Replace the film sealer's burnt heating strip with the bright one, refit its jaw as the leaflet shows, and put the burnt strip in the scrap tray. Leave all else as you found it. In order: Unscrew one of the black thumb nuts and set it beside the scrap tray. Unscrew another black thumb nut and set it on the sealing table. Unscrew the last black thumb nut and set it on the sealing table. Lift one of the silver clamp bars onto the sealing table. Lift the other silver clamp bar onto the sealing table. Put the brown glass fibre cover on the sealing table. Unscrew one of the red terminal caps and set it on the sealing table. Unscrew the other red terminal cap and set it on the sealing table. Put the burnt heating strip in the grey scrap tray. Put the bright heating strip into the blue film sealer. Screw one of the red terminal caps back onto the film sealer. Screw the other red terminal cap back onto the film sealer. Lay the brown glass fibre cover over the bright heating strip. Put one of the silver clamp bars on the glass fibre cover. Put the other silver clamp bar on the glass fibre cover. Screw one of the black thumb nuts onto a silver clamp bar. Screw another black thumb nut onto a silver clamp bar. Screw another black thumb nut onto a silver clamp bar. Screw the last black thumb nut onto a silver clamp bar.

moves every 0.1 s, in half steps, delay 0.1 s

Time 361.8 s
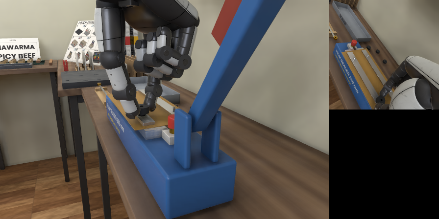C517 R490517338509600496556498583005t521549676i523586678m510564589r486561580l469560572e376458331

R498502500501414504500t503508498i501489497
R498500500499420504500
R500500500499438506500
R498500500499458506500
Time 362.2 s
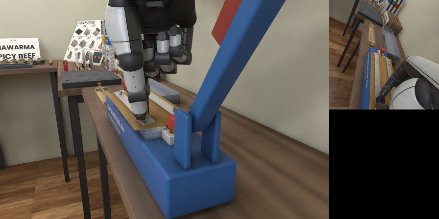C517 R491517337510599502497498600005t522548676i522586678m510564589r486561580l469560572e396462327

R498500500499480504500
hold
hold
Rt500507498i501492498
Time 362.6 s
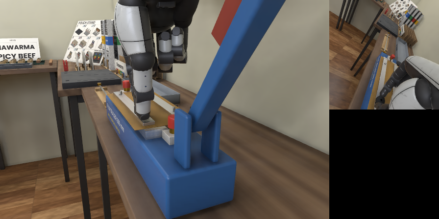C517 R491517337509600504477498597005t523548677i522586678m510564589r486561580l469560572e403464326

Rt500503499i500497499
Rt500499500i500501500
Ri500501500
Rt501498500i500502500
Rt501498500i500502500
Rt500494500i499505500m500499502r500499501l500499501
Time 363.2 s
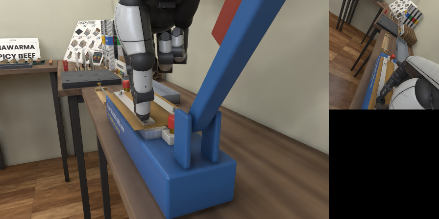C517 R491517337507600504477498597008t522546677i522588678m510564589r486561580l469560572e403464326

Rt499493500i499505500m500497505r500497504l501497504
Rm499498510r500496506l502496506
Rm499501507r500498508l501498507
Rm500500505
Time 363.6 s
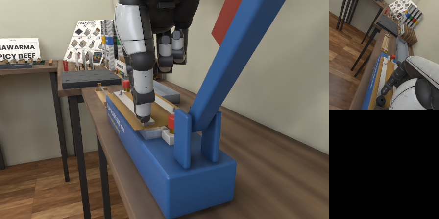C517 R491517337507600504477498597017t522539677i521594678m510561595r486558584l470556576e403464326

Rm500500503r500500503l500500502
R498498500500502500500m500500503r500500503l500500502
R498498500500518500500m499500503r500500503l500500502
R498498500500536500500m500500503r500500503l500500503
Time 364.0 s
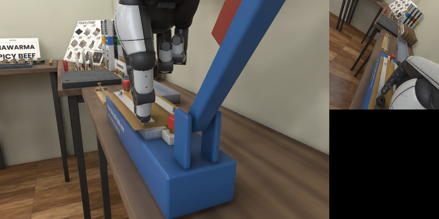C517 R491517337507600503478498598018t522539677i521595678m509562600r486557590l469556581e403464326

R498496502500560500500m500500503r500500502
R498498502500578498500m500500503l501500502
R498496502501586496500r500500501
R498496502501586496500
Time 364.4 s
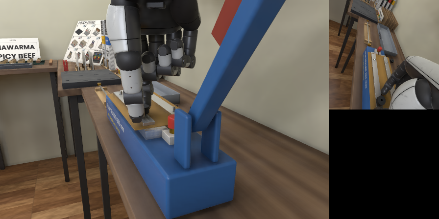C517 R491517338506600500511499599018t522539677i521595678m509561603r486557593l469556584e391460328

R498496502499582496500m500501501
R498498502499574494500
R500496502499570494500
R500496502499564496500
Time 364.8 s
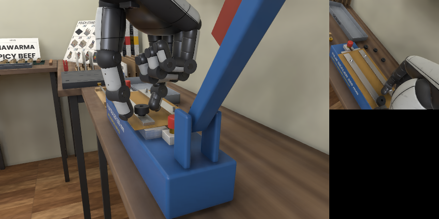C517 R490517339505600496572499570018t522539677i521595678m509562605r486557594l470556585e372458332

R498496500499558496500
R498496500498558498500
R498496500498556498500
R500498500496554497500
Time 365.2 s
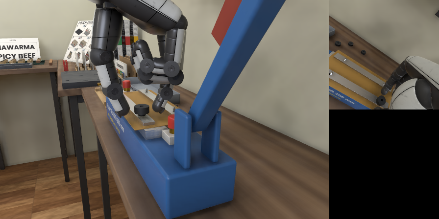C517 R491517340503600494595499530018t522539677i521594678m509562605r486557594l470556585e360459333

R500498500496554497500
R500498502498556498500
R500498502498556500500
R500500502498558500500
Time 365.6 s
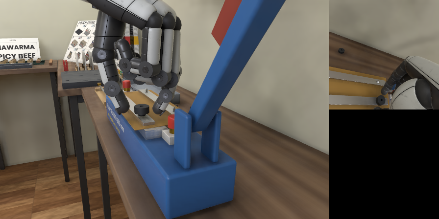C517 R491517341501600493599499490018t522539677i521594678m509562605r486557594l470556585e356459332

R500500500498562500500
R502498500498574500500
R502498500498584502500
R502498500498588502500
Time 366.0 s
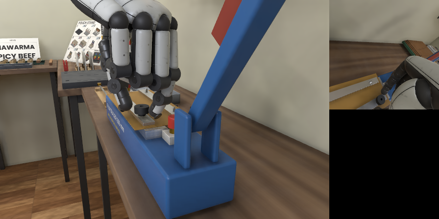C517 R492517341498600494583498444018t522539677i521594678m509562605r486557594l470556585e361459330

R502500500497586504500
R502500500497572504500
R502502500497552504500
R500502500499528504500
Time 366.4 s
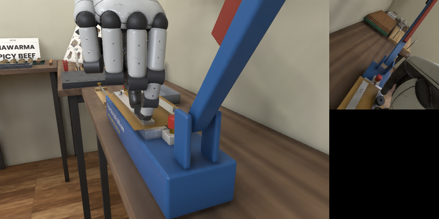C517 R493517341495600496535498406018t522539677i521594678m509562605r486557594l470556585e378458335

hold
R500498500500502502500
R500498500
hold
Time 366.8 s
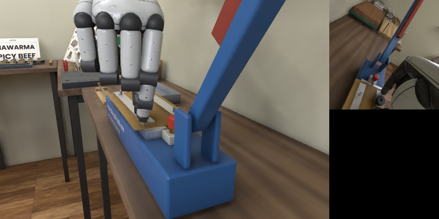C517 R494517341493600496523498403018t522539677i521594678m509562605r486557594l470556585e383459336

Rt499503500i500496500
Rt499505500i500494500
Ri501494500
Rt500504500i501494500
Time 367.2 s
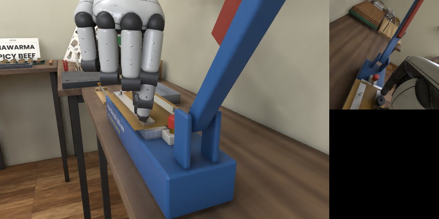C517 R494517341493600496523498403014t521541677i521591678m509562605r486557594l470556585e383459337

Rt500504500i500494500
Rt500504500i500497500
Rt500504500i500500499
Rt500502499i501495498
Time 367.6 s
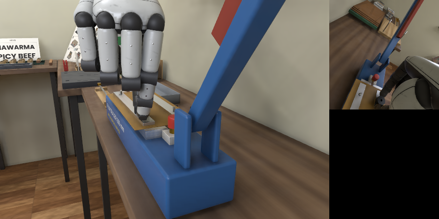C517 R494517341493600496523498403007t521546677i522586679m509562605r486557594l470556585e383459336

Rt500505498i501490498m500500497r500500497l500500498
Rt501508497i502487497m500499495r500500496l500500496
R498498500500496500500t501509498r500500496l501500496
R498498500500480500500m500500495r500500496l501501496
